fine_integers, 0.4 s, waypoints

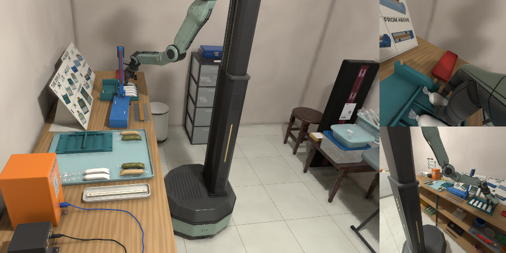R 502 -488 51, 21 1 -98, 5 -100 0, 8, tips 20 37 148, 21 75 150, 9 54 76, -13 52 68. Base. Camera 475 1508 836, -21 -84 -50, -98 18 9
50163,-48768,5111,-31162,-746,-3390,822,2011,3720,14839,2074,7539,15008,855,5366,7559,-1343,5164,6759,0,0,0

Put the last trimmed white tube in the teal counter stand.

49993,-48782,5116,-31156,-793,-3394,0,2191,5224,14384,2277,6070,14548,849,5369,7640,-1341,5172,6760,0,3,0
